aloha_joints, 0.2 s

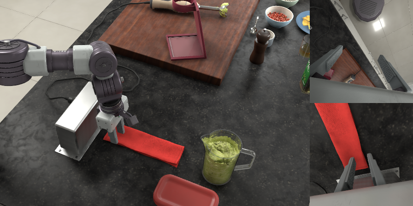R joints 113 59 -123 57 -80 13 -47, 511 -592 32, 7 -7 -99, -72 -70 0, 33. L joints 158 -4 -134 87 -40 70 -173, 447 -13 317, 0 0 -100, 0 100 0, 104. Torso joints 689. Camera 325 -1323 1025, 26 62 -74, 93 -36 2
[2.766, -0.074, -2.332, 1.523, -0.699, 1.224, -3.021, 1.00, 1.964, 1.023, -2.151, 0.998, -1.399, 0.228, -0.817, 0.31, 0.689]

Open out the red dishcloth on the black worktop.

[2.768, -0.074, -2.329, 1.525, -0.699, 1.224, -3.019, 1.00, 1.954, 1.008, -2.162, 0.960, -1.423, 0.276, -0.863, 0.31, 0.690]
